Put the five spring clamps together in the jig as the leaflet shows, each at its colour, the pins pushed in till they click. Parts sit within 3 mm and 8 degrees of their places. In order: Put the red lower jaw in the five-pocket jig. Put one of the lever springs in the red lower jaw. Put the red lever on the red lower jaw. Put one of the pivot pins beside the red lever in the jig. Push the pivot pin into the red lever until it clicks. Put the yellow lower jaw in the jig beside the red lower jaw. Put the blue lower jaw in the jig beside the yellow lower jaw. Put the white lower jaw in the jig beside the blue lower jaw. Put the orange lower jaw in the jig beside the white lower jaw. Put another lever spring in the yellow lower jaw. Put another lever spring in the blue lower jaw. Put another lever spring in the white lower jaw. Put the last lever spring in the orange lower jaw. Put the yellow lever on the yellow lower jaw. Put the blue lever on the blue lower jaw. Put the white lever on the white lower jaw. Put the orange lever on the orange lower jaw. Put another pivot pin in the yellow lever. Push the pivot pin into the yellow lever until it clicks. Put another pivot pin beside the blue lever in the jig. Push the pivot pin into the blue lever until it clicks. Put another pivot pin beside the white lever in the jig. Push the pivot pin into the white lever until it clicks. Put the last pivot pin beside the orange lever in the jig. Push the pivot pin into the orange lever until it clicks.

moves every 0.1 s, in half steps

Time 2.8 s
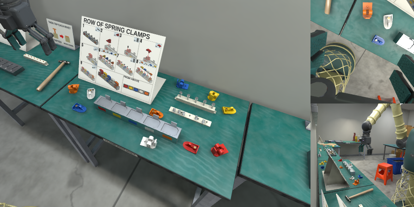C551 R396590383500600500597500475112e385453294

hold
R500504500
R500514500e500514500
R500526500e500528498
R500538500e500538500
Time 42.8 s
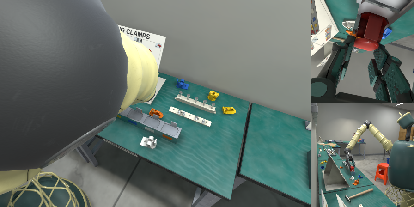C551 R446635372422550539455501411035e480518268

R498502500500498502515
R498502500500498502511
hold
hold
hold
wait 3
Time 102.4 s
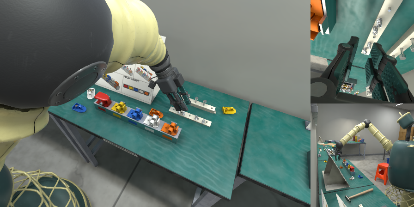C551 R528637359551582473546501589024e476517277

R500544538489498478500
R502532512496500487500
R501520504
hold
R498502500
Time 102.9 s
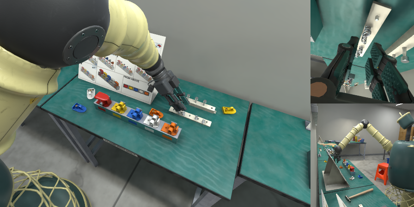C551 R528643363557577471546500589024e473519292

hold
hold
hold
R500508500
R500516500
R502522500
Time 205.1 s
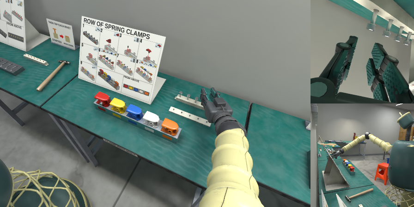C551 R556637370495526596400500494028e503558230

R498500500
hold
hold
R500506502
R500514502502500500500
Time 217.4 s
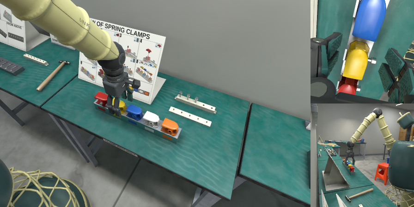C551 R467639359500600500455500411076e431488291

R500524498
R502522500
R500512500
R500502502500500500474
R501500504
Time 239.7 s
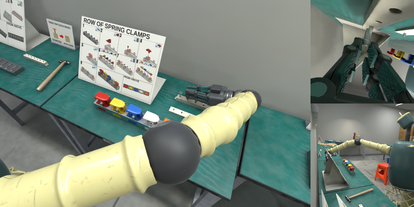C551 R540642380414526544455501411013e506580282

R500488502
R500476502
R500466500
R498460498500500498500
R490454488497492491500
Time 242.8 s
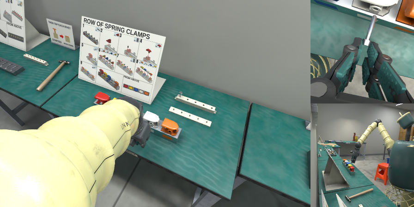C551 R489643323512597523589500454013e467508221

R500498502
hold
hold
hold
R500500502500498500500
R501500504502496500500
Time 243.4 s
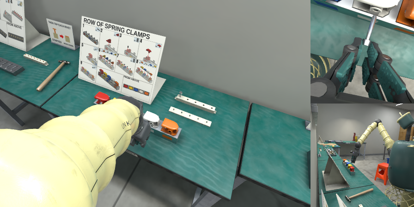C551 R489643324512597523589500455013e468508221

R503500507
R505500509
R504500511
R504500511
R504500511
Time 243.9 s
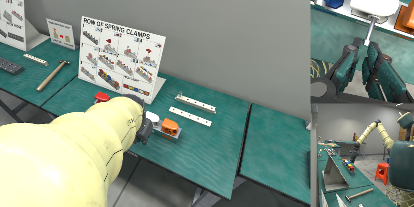C551 R490644326511596524590500456013e469509223

R504498511
R504498511
R504498511
R504500511
R504500511e507506507
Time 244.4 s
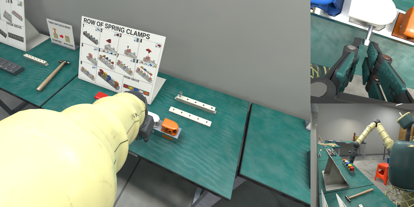C551 R491643329511597524590500456013e470509225

R506500511e507506507
R505502509e505504507
R501500504e502502502
hold
hold
R500498502500500500514
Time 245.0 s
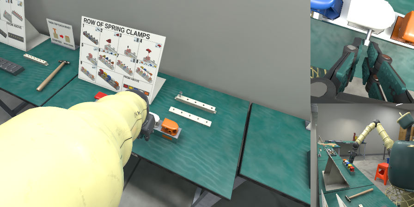C551 R492644330511597523590500456012e471510226

R500498502500500500509
R500500502
hold
hold
hold
R497484495
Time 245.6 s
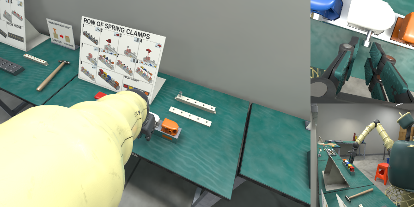C551 R492644330511597523590500456022e471510226

R495466493500500500513
R495444493498508500500e474484470
R498426498496522501522e461470480
R505408507493544503500e444450507
R508400515491564507515
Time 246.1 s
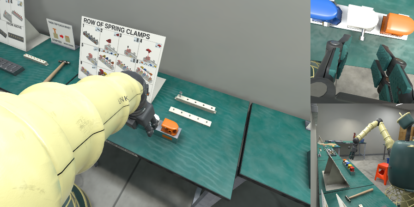C551 R492627329514597519580500440047e462503222

R511418520491572509500
R513446522492574511515e450452573
R517476523494576513500e469468580
R519498521494576511515e478478586
R519522523496574512500
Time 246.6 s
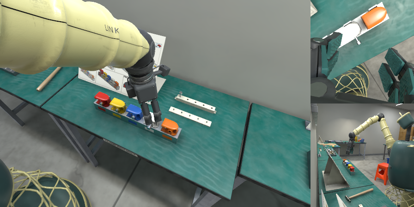C551 R496614335511599502521500402083e449491241

R519544521500574512500
R520570517502572512500
R518584517502566510500e528522579
R512574514503548507500
R507554509501528504500
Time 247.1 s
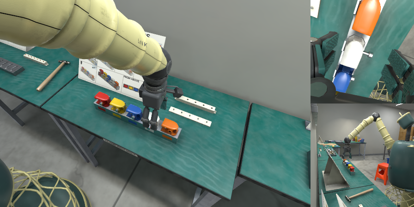C551 R501632340501600499460500408086e454494264

R501530504502512502500
R500514502
R500504500
hold
hold
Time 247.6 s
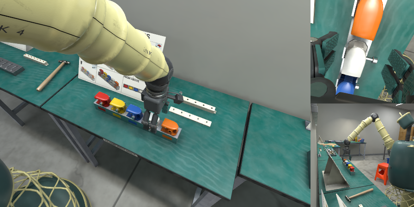C551 R501637341500600500455500411086e456496267

R498510502
R498520500500500498491
R498526500
R498524500
R500516500
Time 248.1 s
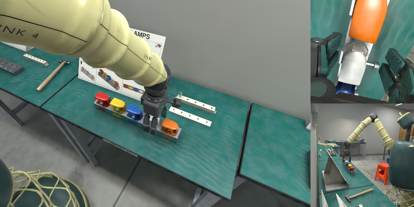C551 R501642341500600500455500411077e457497270

R500506500500500500484
R500500502
R502498502500500500486
R502498502
R500498500498500502485
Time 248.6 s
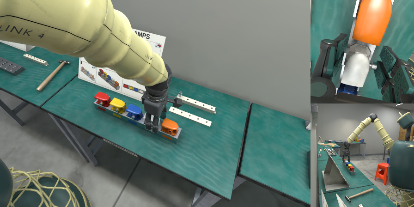C551 R502642342500600500455501411055e457498271

R500498502
R498500500e507502497
R498500500500500500500
hold
hold
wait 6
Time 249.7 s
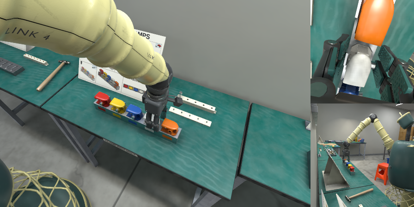C551 R502642343500600500455500411052e458498271

R498500498500500500514
R500500500500500500510
hold
hold
hold
hold
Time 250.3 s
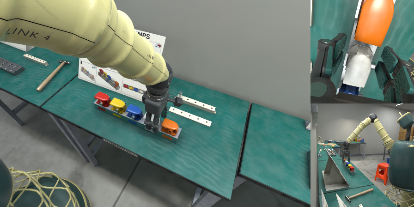C551 R502642342500600500455500411062e458498271

R500488500
R500476500
R498466500
R498462500500500502493
R500452500504500511500
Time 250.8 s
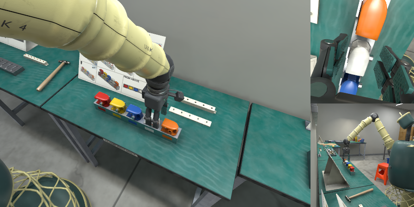C551 R502634342498600500455499411055e456496268

R504448499513500522491
R517456507520500540500e568546414
R529470521528500555493e591572435
R540488545533500564500e615606453
R548500556533500564493e624632473
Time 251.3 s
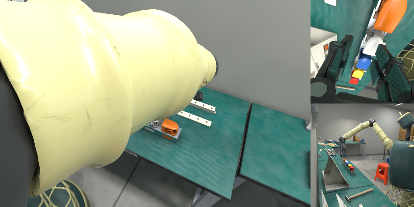C551 R509625349456587522455500411039e475511249

R553510561531500560500e605626516
R554516569530500555493e577606563
R547518574527500549500e560596582
R543520574522502542500e553602573
R542522569520502538500
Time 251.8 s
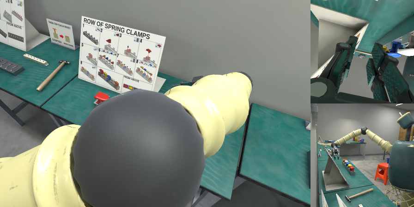C551 R523629367423551538455500411028e495540264

R544528568519502533500
R541530571517502531500
R531528563514502526500
R521524546509502518500
R512516526506502511500
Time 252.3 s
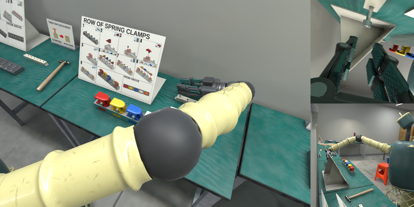C551 R532636382414528543455500411028e503567281

R504510513
R499508506
hold
hold
hold
R498506500
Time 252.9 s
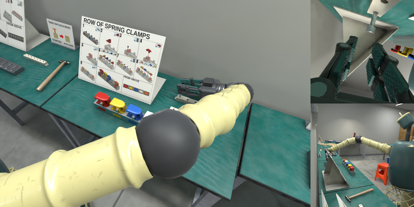C551 R532637384414526544454500411028e504570282

R498514502
R498518502
R498518502
R496514499
R498508502
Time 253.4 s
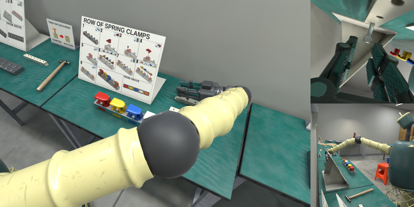C551 R532642384414526544454500411028e504573283

R498504502
hold
hold
R500498500500500500479
hold
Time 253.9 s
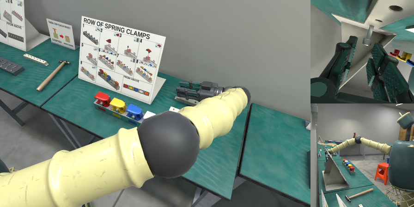C551 R532642384414526544454500411026e504573283

hold
hold
hold
hold
R498488500
R498476500
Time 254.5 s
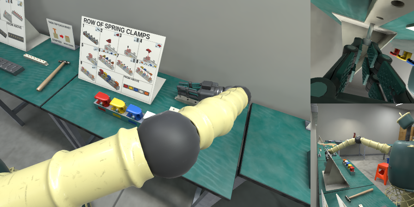C551 R532641384414526544454500411012e504573283

R498468500
R498464500500498498500
R494456487497492493500
R487450470494484485500
R472452443491468470500
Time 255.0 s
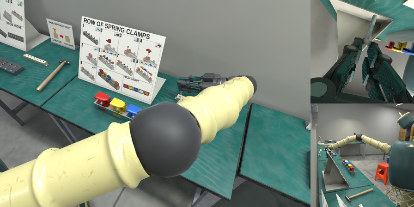C551 R530630379413534536462502407012e502563281

R464458421486454457500
R461466413485450451500
R463474411490448450500
R465484412496448449500
R465490414500448447500e447396453
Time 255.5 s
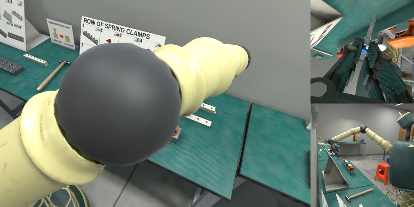C551 R520623355431573496508502400012e491535274

R463496411504448448500
R463500411510448449500
R463504413516448452500
R465506414520448452500e442428394
R469514416525450455500e447444376
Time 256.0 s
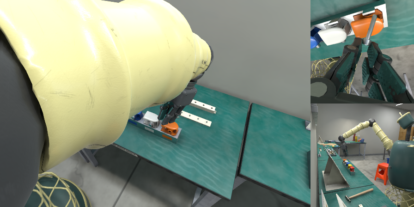C551 R510625331477596486554501416012e475511251

R471520416529450458500e450462367
R470530420532450463500e458484358
R473538429534452467500e467504359
R484550449535456473500e486524382
R494558473530462478500e505536414
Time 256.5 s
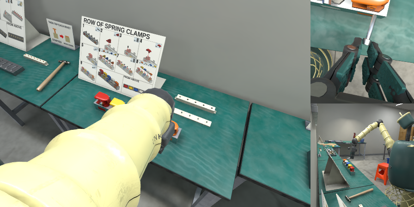C551 R504636313509598516585500448012e465508214

R503552496518476487500e516532462
R507538509509490495500e518518503
R506520513e514506514
R505508509
R502502502
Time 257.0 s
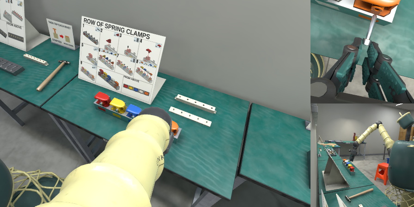C551 R506643315512597523589500455012e469513212

hold
R498500500500500498500
hold
hold
hold
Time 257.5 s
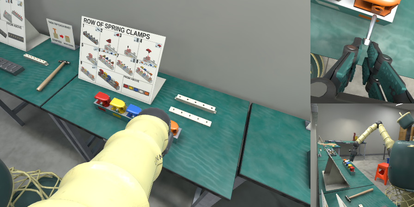C551 R505643315512597523589499455012e469513212

R504498503500498500500
R505498505500496500500
R505500507
R505500509
R504498511
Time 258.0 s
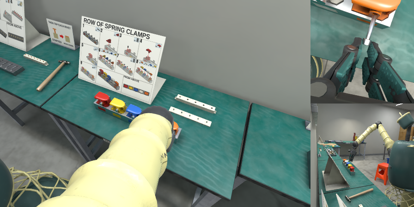C551 R507643316512597523590499456012e470514213

R504498513
R504500511
R504500511
R504498511
R504498511
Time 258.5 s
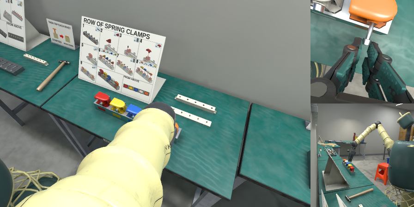C551 R508643319512597523590499456012e472514216

R504498511
R504498511
R504498511e508510499
R503500507502500500500e509510495
hold
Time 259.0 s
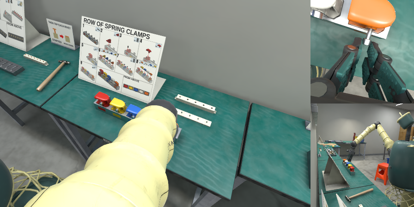C551 R509643321511597523590500456012e473515216

hold
hold
R502498502500500500515
R502498502500500500509
hold
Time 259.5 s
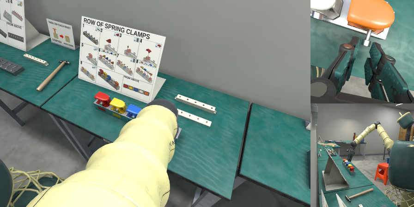C551 R510643321511597523590500456022e473515216

R498500502
hold
hold
R500496500
R497484495
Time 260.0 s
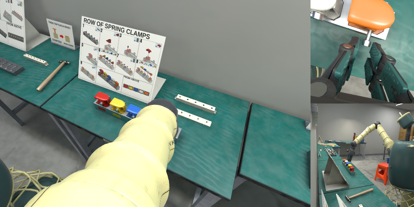C551 R509643321511597523590500456022e473515216

R495468493500502500513
R499446496498514502500
R504428501495528503523e459460506
R508412511493548505500e446442534
R511406518491566507515e440430561
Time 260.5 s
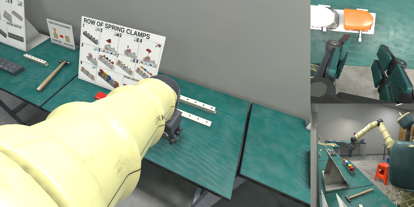C551 R511624321514598516574501433051e464506217

R515422523491574509500e445434580
R517446523492576511515e458448589
R519472521494576511500e470464590
R517492521496574512515e482478588
R517518523498574512500e496490588
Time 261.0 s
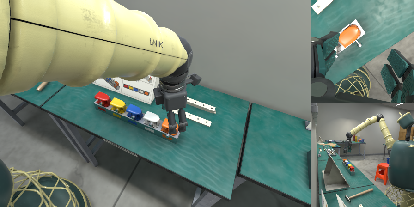C551 R515615327509600501510501401086e453493240

R519542523498574512500e510502589
R519572519500570512500
R518590517502562510500
R511578510503542507500
R504554503502522502500
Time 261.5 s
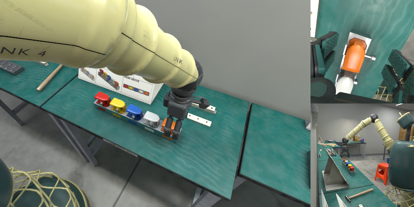C551 R519634332500600499457499410086e459498262

R498528500502508500500
R498514500
hold
hold
R498498500
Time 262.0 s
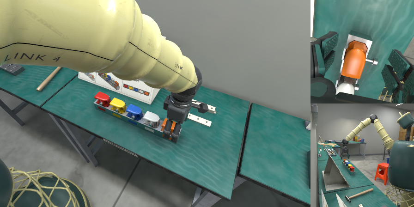C551 R519637332500600500455500411086e461499264

hold
R498500500
R498510500e504504499
R496518499500500500491e508508503
R496524501e509508507
R498524502e511508510
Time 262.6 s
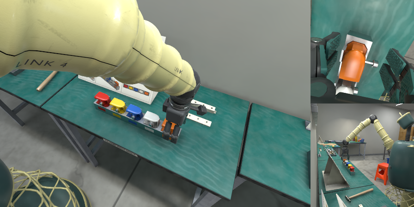C551 R519640332500600500455500411077e462500265

R498516502e507506507
R500506500500500498484e502502502
R500498502e500500502
R499498504500500500486e500500502
R501498504
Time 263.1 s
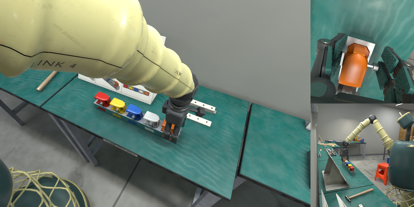C551 R519643333501600500455501411060e463501266

R500498502500500502485
R500498502
R498498502
R498498502498498500500
hold
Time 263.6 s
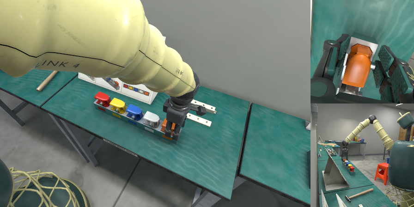C551 R519642333500600500455500411052e463501267

hold
hold
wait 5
R500498502500500500515
R500498502500500500510
hold
